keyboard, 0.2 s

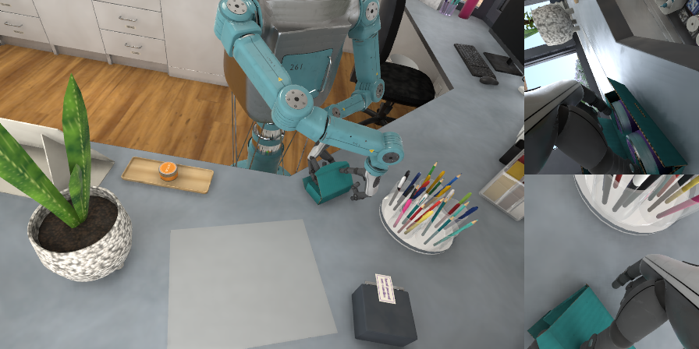R 375 710 631, -46 74 50, 50 68 -54, 59, tips 15 -4 125, 15 97 125, 6 43 74. L 314 724 672, 46 49 -74, 85 -1 52, 55, tips 15 1 124, 15 -94 125, 6 -44 74. Base. Camera 773, 9 74 67, 99 -12 0

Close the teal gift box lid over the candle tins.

R> r5 w18 i2 q1 j1 x1 L> x15
